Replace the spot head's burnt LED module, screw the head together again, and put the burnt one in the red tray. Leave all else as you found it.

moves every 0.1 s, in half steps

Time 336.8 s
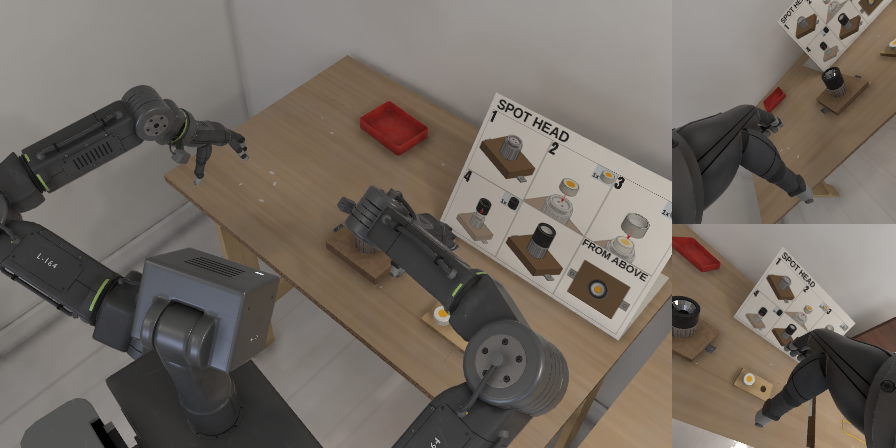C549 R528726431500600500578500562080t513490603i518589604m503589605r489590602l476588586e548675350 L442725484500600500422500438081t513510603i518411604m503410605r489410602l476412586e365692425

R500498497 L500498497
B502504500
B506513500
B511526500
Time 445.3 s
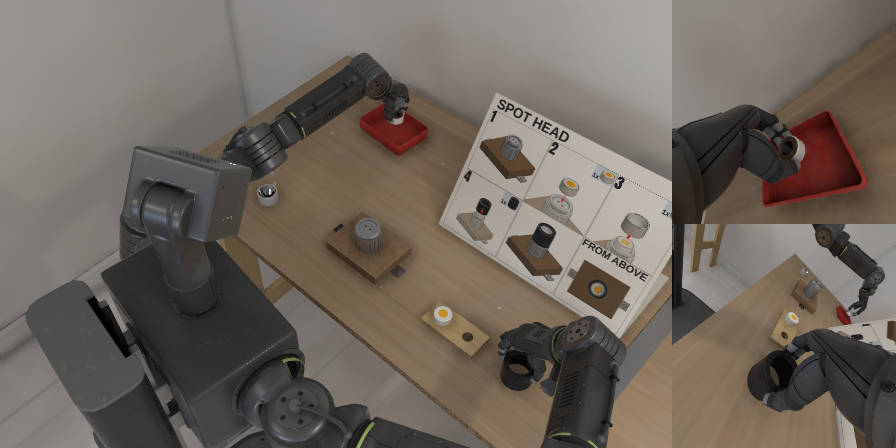C549 R573773407500600500437500578048t512508604i519570605m505569605r492536547l482535543e555717326 L526772571500600500444500417027t513480604i520440605m505442605r491464547l482465542e455735504

L497500500
L496504498
L497508497
L497510497
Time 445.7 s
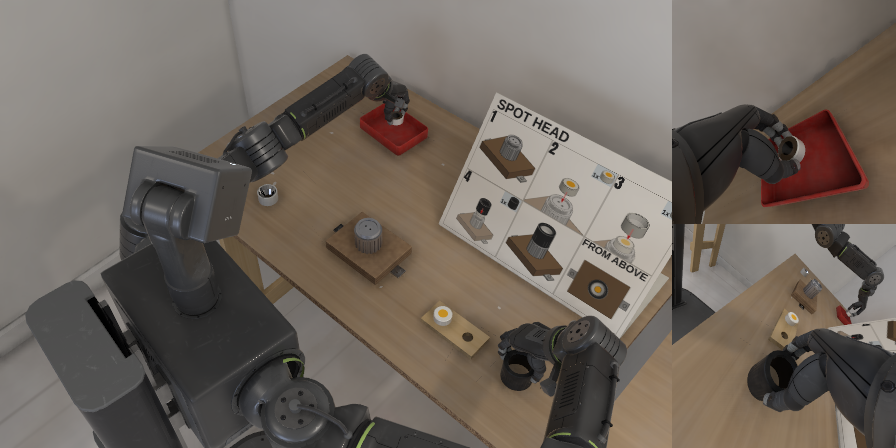C549 R573773407500600500437500578048t512508604i519570605m505569605r492536547l482535543e555717326 L526773571500600500444500417027t513480603i520440605m505442605r491464547l482465542e455735504

L497510497
L497510497
L497510497
L496510498
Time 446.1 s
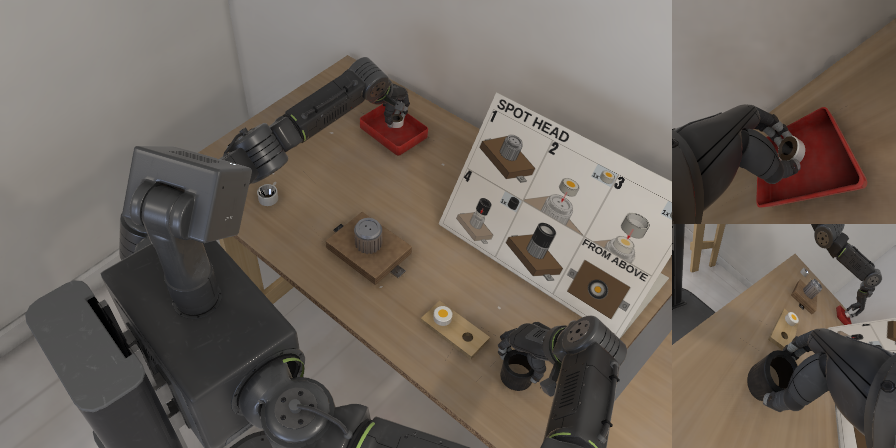C549 R573773407500600500437500578048t512508604i519570605m505569605r492536547l482535543e555717326 L526775571500600500444500417027t513480603i520440605m505442605r491464547l482465542e455736503

L496510498
L496510498
L496510498
L496510498
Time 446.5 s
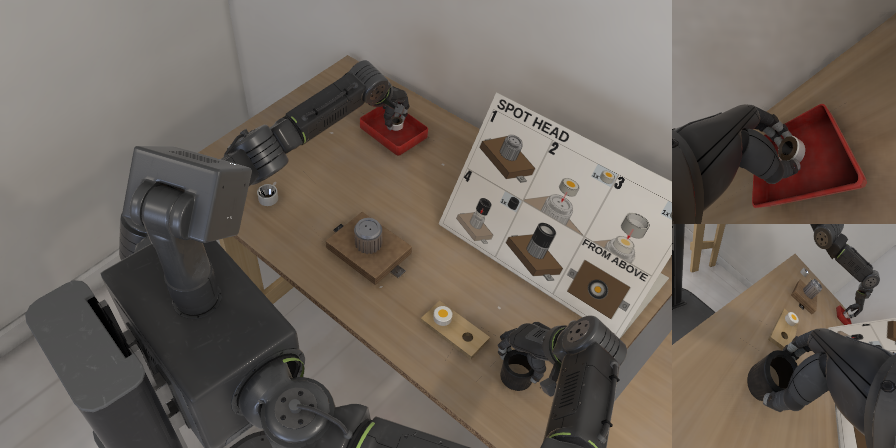C549 R573773407500600500437500578048t512508604i519570605m505569605r492536547l482535543e555717326 L526777571500600500444500417027t513480603i520440605m505442605r491464547l482465542e455737503

L496510498
L497510497
L499510499
L497510497t502476492m500508498
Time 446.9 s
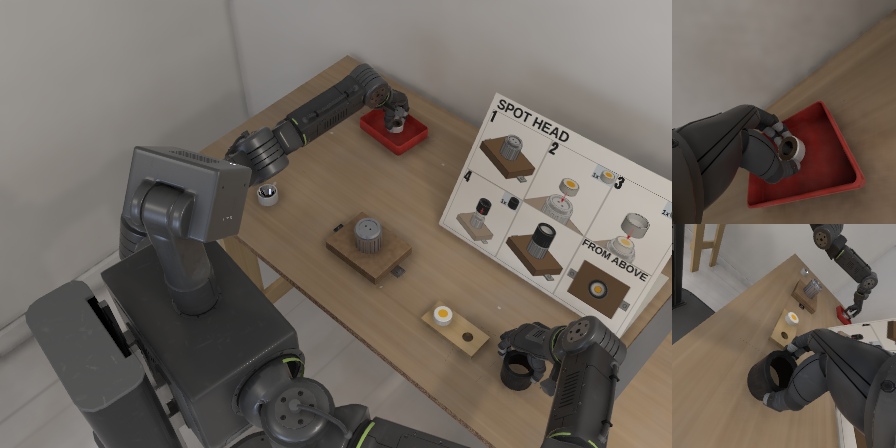C549 R573773407500600500437500578048t512508604i519570605m505569605r492536547l482535543e555717326 L526779571500600500444500417027t513480603i520440605m505442605r491464547l482465542e455737503

L496510498
L496510498
L496510498
L497498497
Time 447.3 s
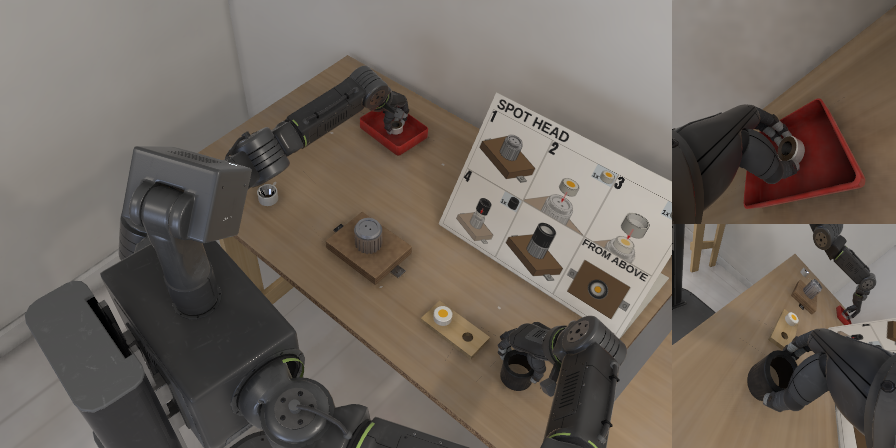C549 R573773407500600500437500578048t512508604i519570605m505569605r492536547l482535543e555717326 L526781571500600500444500417027t512480603i520440605m505441605r491464547l482465542e456738503

hold
hold
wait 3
Lt503477492i498515496m500509497
Lt501489498i499507499m500504499
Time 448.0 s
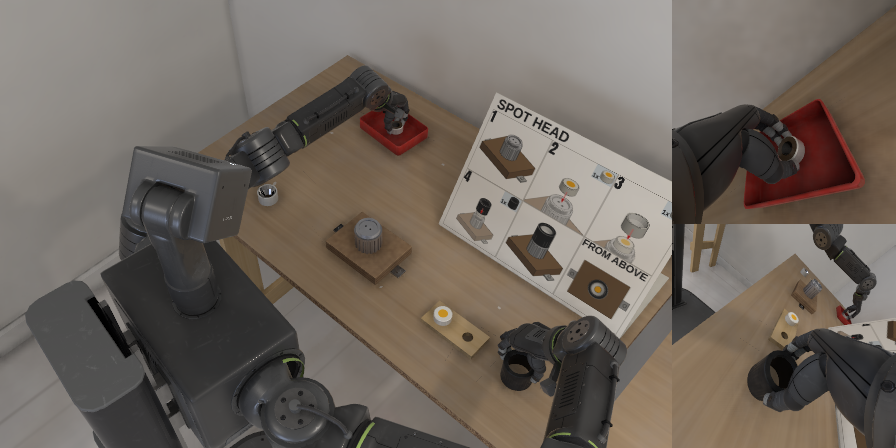C549 R573773407500600500437500578048t512508604i519570605m505569605r492536547l482535543e555717326 L526781571500600500444500417027t512480603i520440605m505441605r491464547l482465542e456738503

Lt500501500i500499500m500500501
Lm500499500
Lt500501500i500498500m500498500
Lt500501500i500498500m500498499
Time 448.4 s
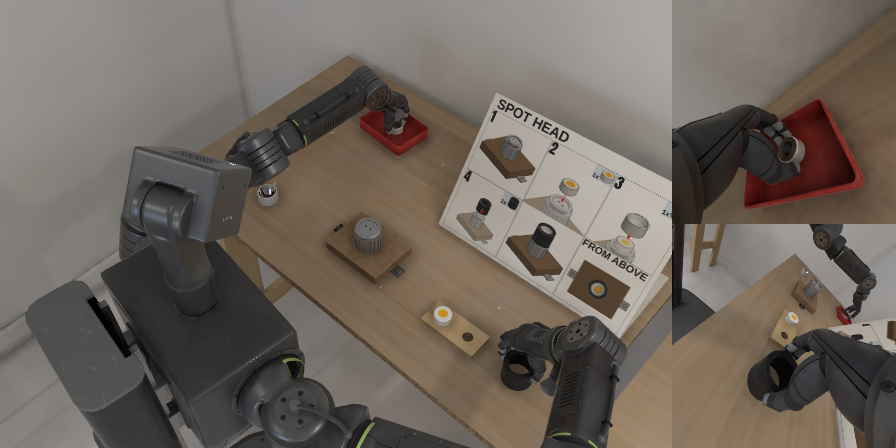C549 R573773407500600500437500578048t512508604i519570605m505569605r492536547l482535543e555717326 L526781571500600500444500417031t511482604i521438606m505440606r491464547l482465542e456738503

Lt500503500i500497500m500496500
Rt500522496i500490499m500488496 Lt501509500i500492500m500491500r500502502l500501501
Lt501509501m500491500r500502505l500502504
Li499495500r500502505l500501503
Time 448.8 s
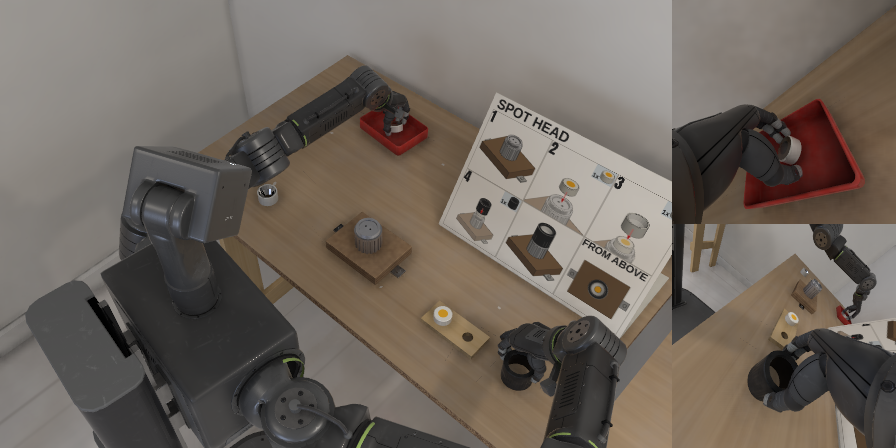C549 R573773407500600500437500578048t511508604i520570605m505568605r492536547l482535543e555717326 L526781571500600500444500417045t512489604i521431606m505432606r491466549l481466544e456738503

Lr500500503l501501505
Rt502523497 Lr500500502
Ll500500502
Lr500500502l500500501
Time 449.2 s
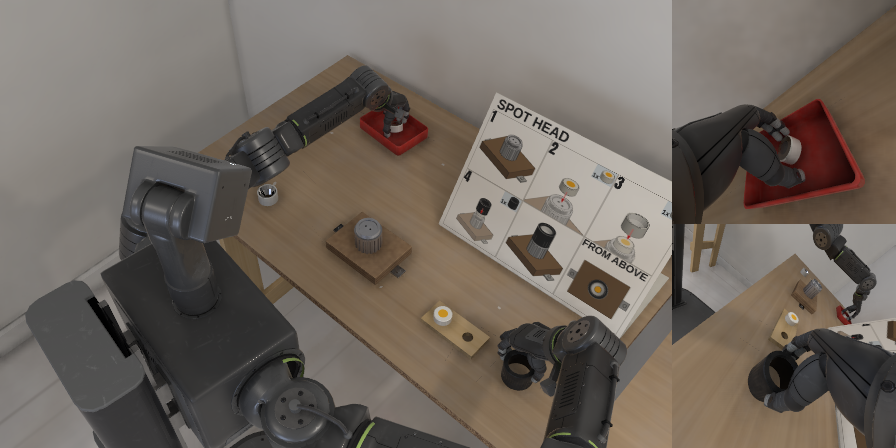C549 R573773407500600500437500578048t511508604i520570605m506568604r492536547l482535543e555717326 L526781571500600500444500417050t512492605i520430606m505429606r491466553l482467548e456738503

Ll500500501
Lr500500502l501501502
Rt503523497 Ll500500501
Ll500500501
hold
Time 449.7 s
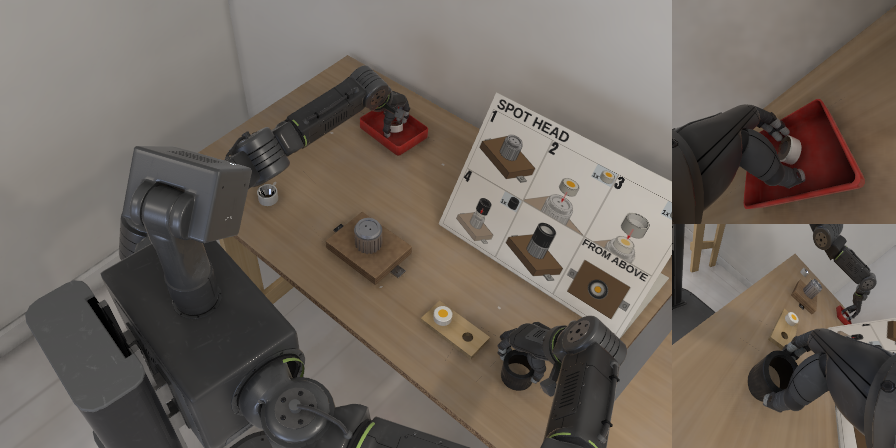C549 R573773407500600500437500578048t512508604i520570605m506568604r492536547l482535543e555717326 L526781571500600500444500417050t512492605i520430606m505429606r491466555l482467550e456738503

hold
hold
L495498497
hold
hold
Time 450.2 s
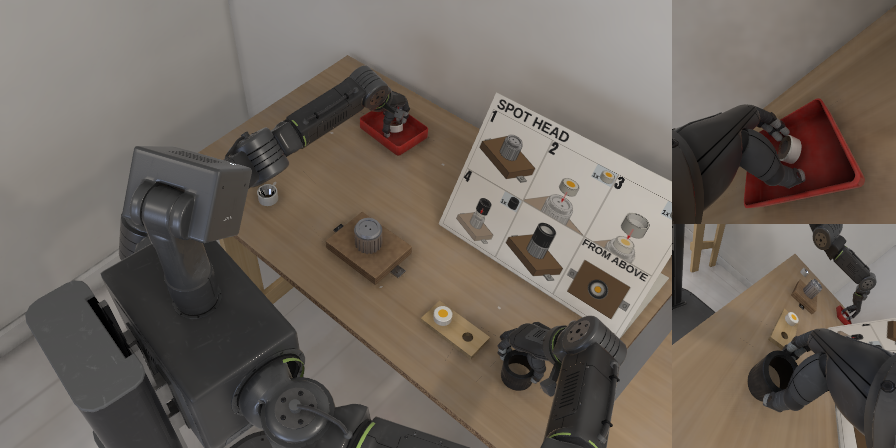C549 R573773407500600500437500578048t512508605i520570605m506568604r492536547l482535543e555717326 L526781571500600500444500417050t512492605i520430606m505429606r491466555l482467550e455738503

hold
L496496498
L496482498
Rt503523497m500489498 L495464497
L495440494
